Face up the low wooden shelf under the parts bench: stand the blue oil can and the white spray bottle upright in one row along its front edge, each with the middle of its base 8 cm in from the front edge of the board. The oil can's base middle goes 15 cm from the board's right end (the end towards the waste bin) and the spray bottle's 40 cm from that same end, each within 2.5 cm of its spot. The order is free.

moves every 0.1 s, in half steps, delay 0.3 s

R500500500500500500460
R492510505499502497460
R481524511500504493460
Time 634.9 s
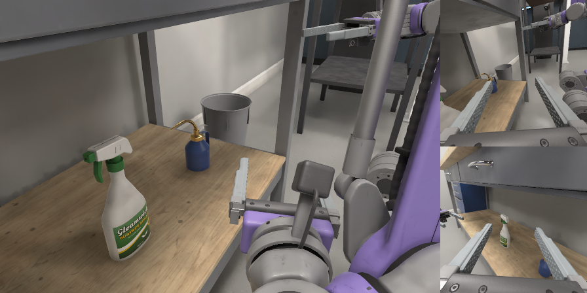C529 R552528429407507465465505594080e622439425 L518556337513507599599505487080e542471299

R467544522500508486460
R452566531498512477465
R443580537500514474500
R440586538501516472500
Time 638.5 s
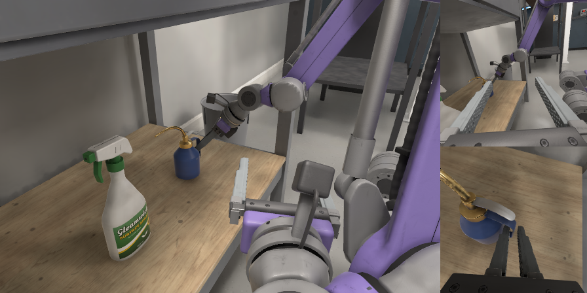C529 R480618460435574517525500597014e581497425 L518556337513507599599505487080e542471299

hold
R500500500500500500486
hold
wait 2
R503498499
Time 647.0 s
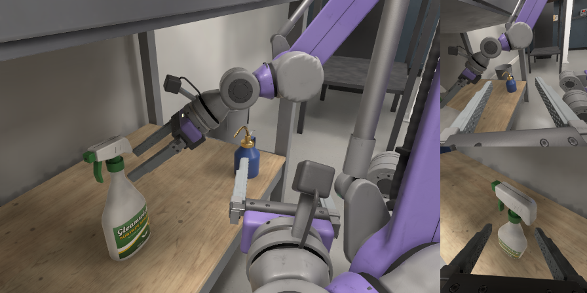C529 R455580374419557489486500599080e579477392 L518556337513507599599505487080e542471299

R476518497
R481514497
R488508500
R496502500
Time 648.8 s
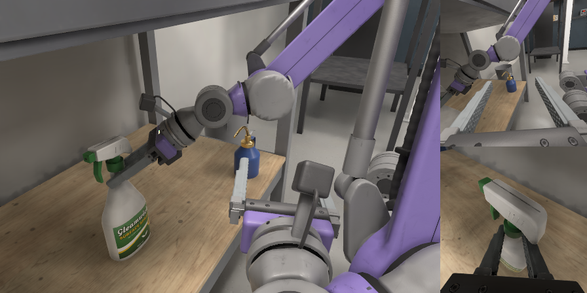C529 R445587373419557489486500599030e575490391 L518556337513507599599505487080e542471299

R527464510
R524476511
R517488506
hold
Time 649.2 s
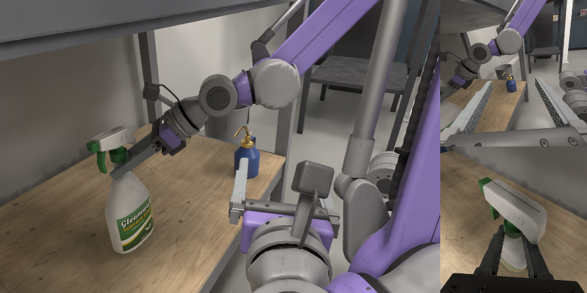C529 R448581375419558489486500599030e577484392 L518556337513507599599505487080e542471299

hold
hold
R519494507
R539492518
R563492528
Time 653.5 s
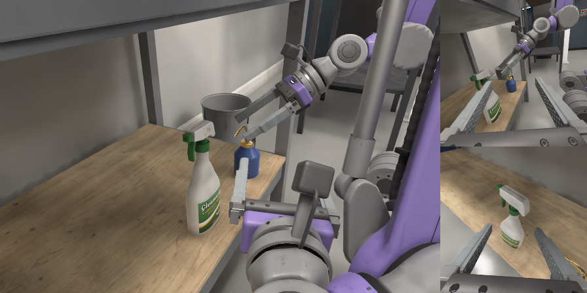C529 R510569395419557489486500599080e598450404 L518556337513507599599505487080e542471299

hold
hold
hold
hold
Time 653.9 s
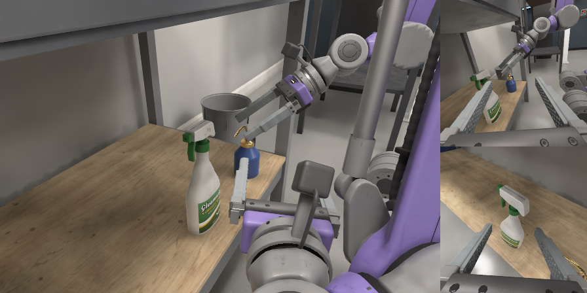C529 R510569395419557489486500599080e598450404 L518556337513507599599505487080e542471299

hold
hold
hold
hold
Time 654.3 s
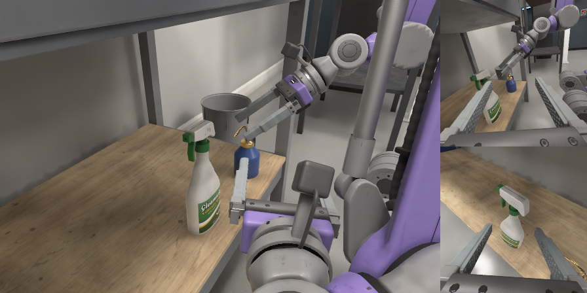C529 R510569395419557489486500599080e598450404 L518556337513507599599505487080e542471299

done
